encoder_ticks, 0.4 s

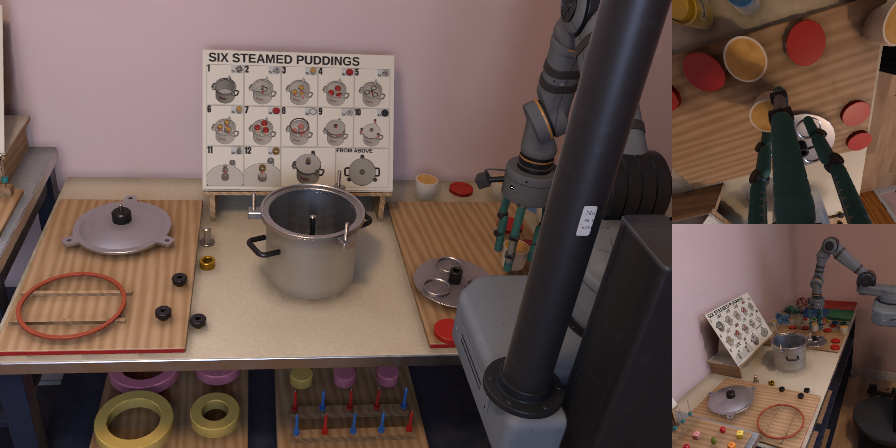R joints 16 -16 41 127 -4 14 58, 507 -50 77, 0 0 -100, -88 -47 0, 62. Torso joints 804. Base. Camera -600 474 864, 83 -12 -54, -10 -99 7
2235,1871,2517,3495,2002,2203,2711,62,804,0,0,2048

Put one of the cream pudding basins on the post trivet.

2215,1868,2405,3498,1973,2327,2699,61,804,0,0,2048
